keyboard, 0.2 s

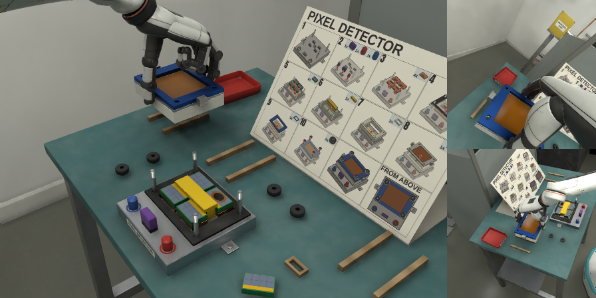R -100 478 885, 0 100 -1, 81 0 59, 114, tips 21 -5 177, 34 130 178, 8 131 178, -14 61 79, -31 59 72. Base. Camera 611, -1 59 81, 100 2 0

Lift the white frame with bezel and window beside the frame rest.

> a4 w21 x15
